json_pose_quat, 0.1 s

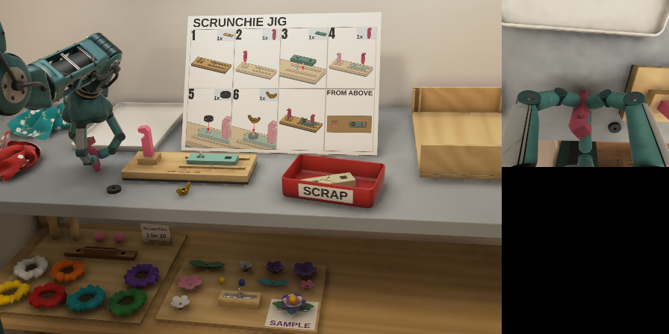R 433 29 25, 0 0 -100, -37 -93 0, 14, tips 0 -18 136, 9 5 135, -14 8 136. Camera -575 -635 541, 86 28 -43, 28 -96 -6
{"arm": {"position": [0.433, 0.029, 0.025], "rotation": [0.001, 0.982, -0.190, 0.001], "gripper": 0.014, "thumb": [0.000, -0.018, 0.136], "index": [0.009, 0.005, 0.135], "middle": [-0.014, 0.008, 0.136]}}

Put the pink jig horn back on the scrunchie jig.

{"arm": {"position": [0.433, 0.029, 0.026], "gripper": 0.000, "thumb": [0.000, -0.015, 0.134], "middle": [-0.010, 0.005, 0.134]}}
